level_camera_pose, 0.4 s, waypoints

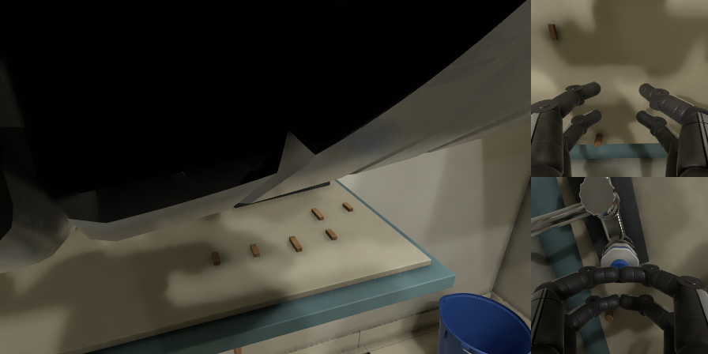R -69 209 634, 0 100 1, 16 1 -99, 0, tips 18 -7 128, 18 7 128, -18 6 132, -18 -7 132. L -228 197 456, 0 100 0, -97 0 -24, 42, tips 18 29 146, 18 -29 147, -18 -29 146, -18 29 147. Base. Camera 336, -1 41 91, 100 3 0
R483552408500600501516501401000t500500500i500500500m500500500r500500500 L443549364500600500403500476042t500500500i500500500m500500500r500500500 B500500500

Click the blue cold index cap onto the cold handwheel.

R483554408500600500516500401016t500488503i500511503m500510499r500490499 Lr500500499
